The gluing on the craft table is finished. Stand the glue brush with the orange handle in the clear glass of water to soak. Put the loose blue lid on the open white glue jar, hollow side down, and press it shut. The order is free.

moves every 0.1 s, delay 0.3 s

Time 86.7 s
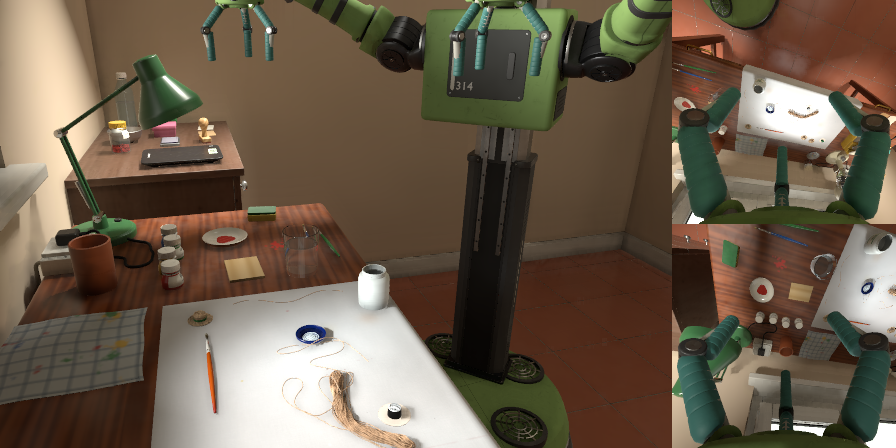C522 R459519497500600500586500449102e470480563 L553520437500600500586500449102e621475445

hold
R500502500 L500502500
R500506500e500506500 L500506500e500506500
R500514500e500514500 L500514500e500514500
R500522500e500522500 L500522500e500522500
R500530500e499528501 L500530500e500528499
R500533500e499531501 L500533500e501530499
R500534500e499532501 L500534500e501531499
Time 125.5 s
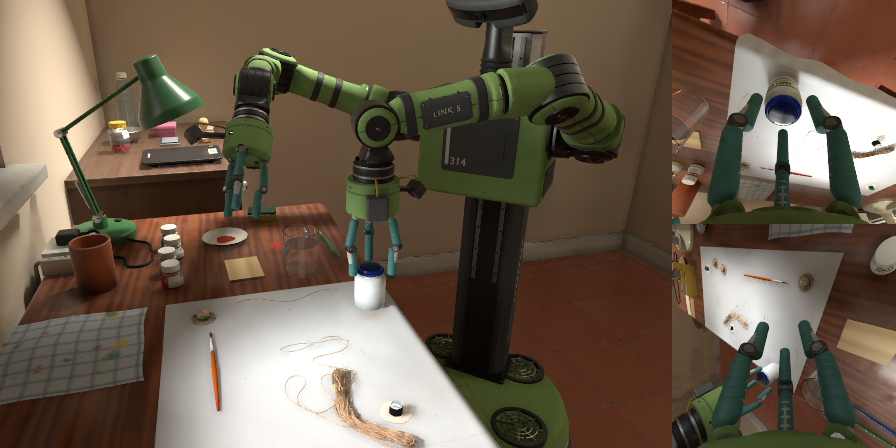C522 R460575454494576436417532546040e465531561 L514593444500600500589500454058e582527455

R496519442501500500478 L552459492e552464489
R496523434 L564471491e564467485
R496527432 L571479490e570474485
R496532433500500500500 L573484490e572480487
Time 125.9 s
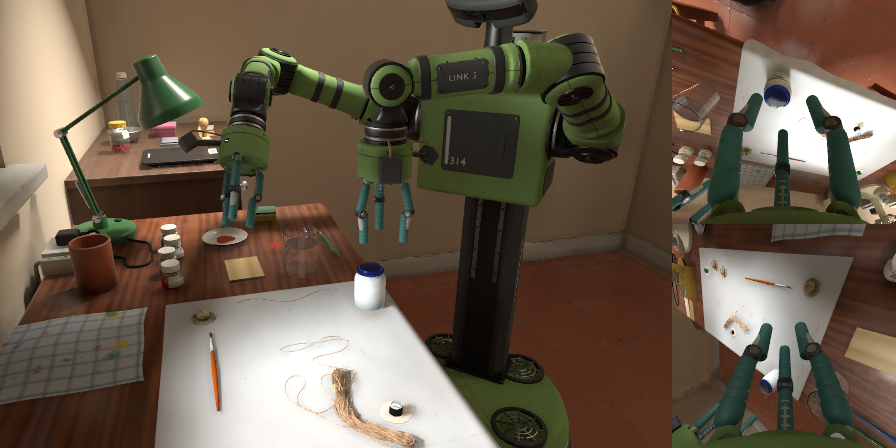C522 R459577446494577437417532546022e466530555 L520579443500600500589500454058e587521455

R495536436 L574487490e573486490
R496536444 L575488490e573490493
R497533455 L575488490
R498523471 L576487491
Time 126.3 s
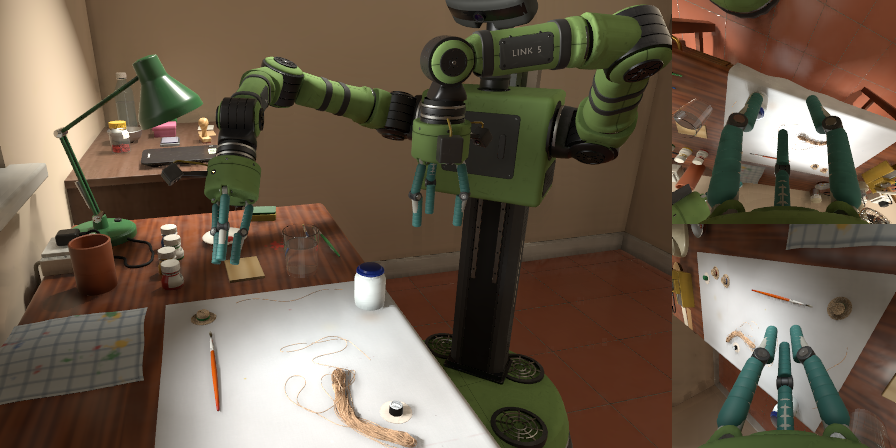C522 R458586426495578437417532546018e470534534 L540572440499600500589501454058e607512450

L574488491
R499505494 L567489492e562506505
R500501498500500500500 L555491493
L537494495
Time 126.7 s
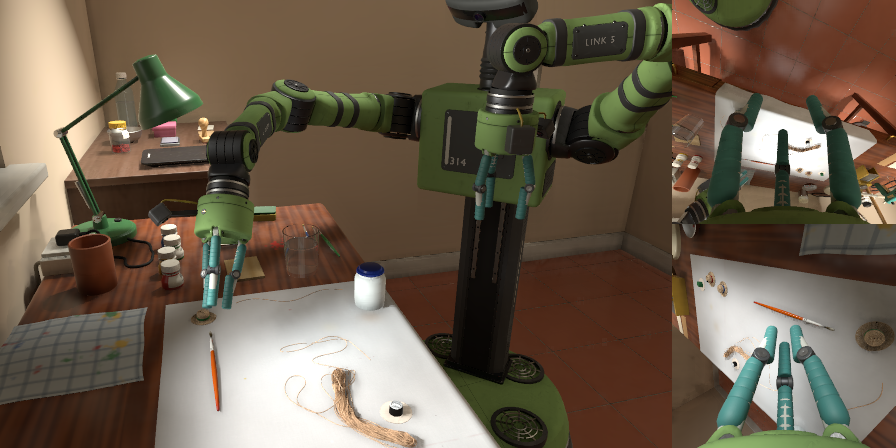C522 R457595413495578437417532546018e478544516 L566568436499600500589501454058e635509449

hold
hold
hold
L501500500
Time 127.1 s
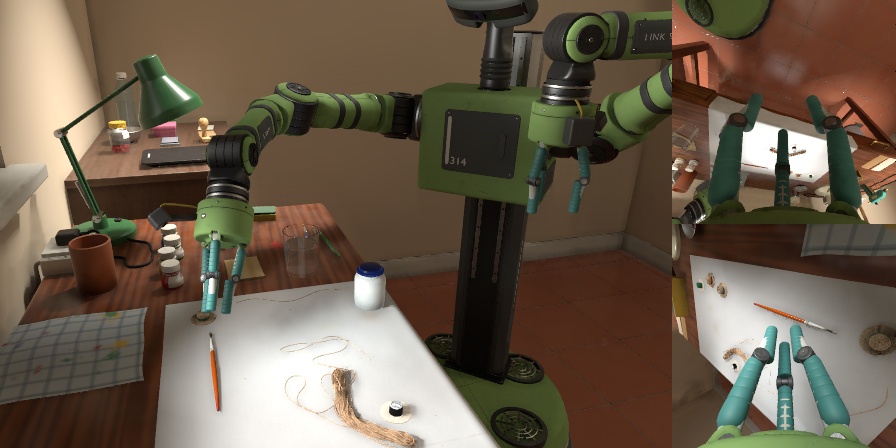C522 R457596412495578437417532546018e478545515 L580566434499600500589501454058e648511450

hold
R500501499
R499505496
R498511492501500500500
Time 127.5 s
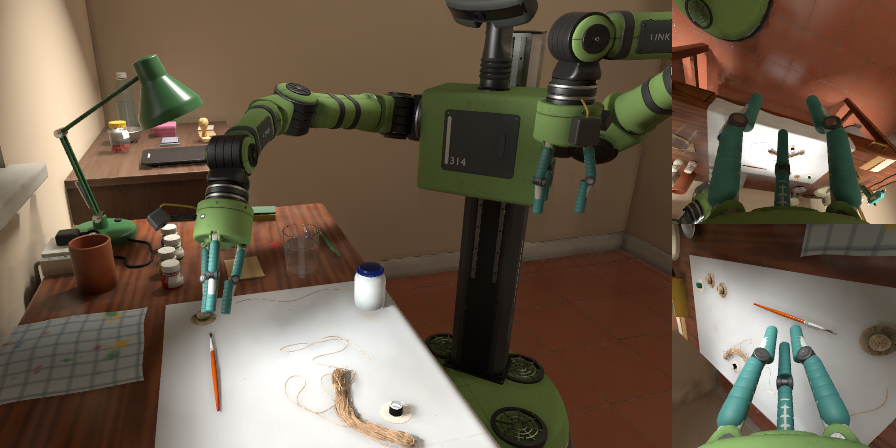C522 R457596412495578437417532546018e478545515 L580566434500600500589500454058e649511450

R498519487502500500500
R498525484503500500500
R498528485
R499527489
